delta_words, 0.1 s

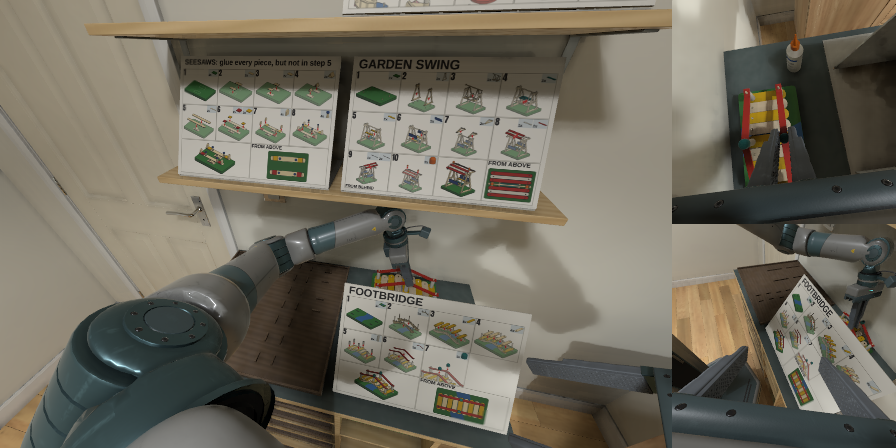R 271 397 123, -53 71 47, 66 0 75, 113. L 239 617 530, 35 93 -8, -22 0 -98, 14. Base. Head 42 36. Camera 741, 0 59 81, 100 0 0

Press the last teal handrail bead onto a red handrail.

R right 0 L up 2 near 1 tipaway 0 close 10 B500500500
